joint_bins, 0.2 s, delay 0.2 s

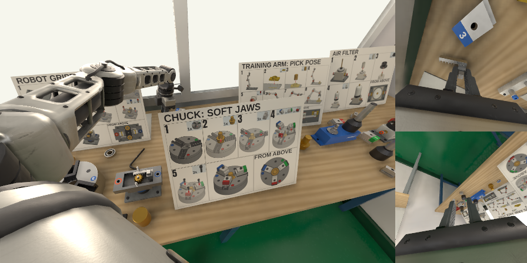R joints 108 117 -68 137 100 -89 21, 280 -410 330, 57 0 -82, 0 100 0, 26. L joints 78 39 -103 36 95 -81 149, 524 449 29, -18 10 -98, -49 -87 0, 17. Torso joints 473. Base. Head 29 46. Camera 111 39 498, 61 34 -72, 48 -88 0

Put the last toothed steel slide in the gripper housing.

128 129 128 128 128 128 128 61 137 138 128 150 123 122 130 0 128 128 128 128 128 128
